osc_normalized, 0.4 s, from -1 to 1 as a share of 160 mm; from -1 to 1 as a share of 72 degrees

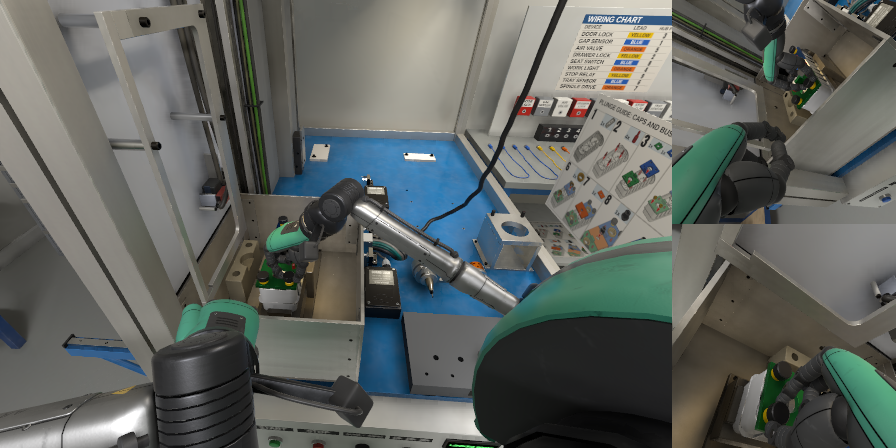R 491 -235 981, 3 -4 -100, 79 61 0, 8, tips 16 30 125, 16 62 126, 7 44 67, -10 40 59, -21 39 54. L 319 -62 1073, 26 25 -93, -83 55 -9, 0, tips 33 -78 95, 29 -110 121, 5 -40 64, -10 -37 59, -22 -38 54. Base. Head -36 36. Camera 83 -51 1437, 65 -47 -60, -58 -81 2

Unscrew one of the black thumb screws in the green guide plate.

[-0.003, 0.004, -0.004, -0.049, -0.091, 0.584, 1.00, 0.000, 0.000, 0.000, 0.000, 0.000, 0.000, 0.000, 0.001, -0.015, 0.001, 0.004, -0.007, -0.001, 0.003, -0.007, 0.000, 0.000, 0.000, 0.000, 0.000, 0.000, 1.00, 0.000, 0.000, 0.000, 0.000, 0.000, 0.000, 0.000, 0.000, 0.000, 0.000, 0.000, 0.000, 0.000, 0.000, 0.000, 0.000, 0.000, 0.000, 0.000, 0.000]
